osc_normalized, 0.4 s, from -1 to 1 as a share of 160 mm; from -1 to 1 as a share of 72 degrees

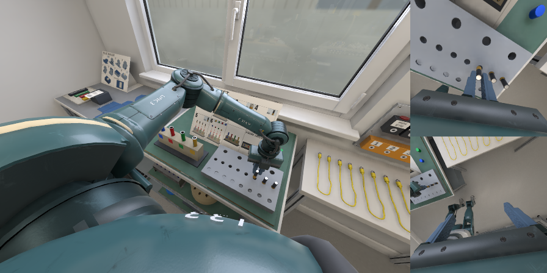R 381 -337 499, 0 0 -100, 0 -100 0, 110. L 468 67 99, -1 0 -100, 36 -93 -1, 13. Base. Head 38 44. Camera 95 50 591, 57 44 -70, 61 -79 0

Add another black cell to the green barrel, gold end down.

[0.000, 0.000, 0.000, 0.000, 0.000, 0.000, -1.00, -0.076, 0.491, 0.302, 0.000, 0.000, 0.000, 0.86, 0.000, 0.000, 0.000, 0.000, 0.000]
